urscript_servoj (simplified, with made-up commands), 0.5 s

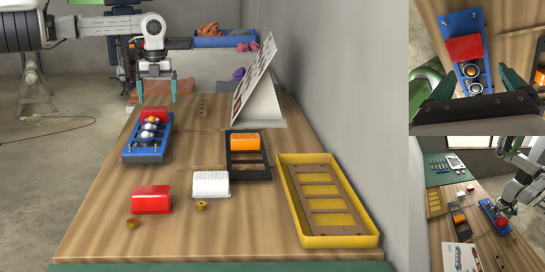R joints -120 82 91 97 -82 -90 102, 496 439 132, 1 0 -100, 98 18 1, 94. Torso joints 472. Base. Camera 937 -939 533, -20 92 -35, 98 20 -3
servoj([-2.0922, 1.4324, 1.5884, 1.6960, -1.4323, -1.5628, 1.7836])
rq_move(0)
set_torso([0.472])
set_base([0.000, 0.000, 0.0000])

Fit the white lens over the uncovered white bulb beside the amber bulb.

servoj([-1.9370, 1.4168, 1.6017, 1.9158, -1.4170, -1.5904, 1.4082])
set_base([0.000, 0.000, 0.0001])
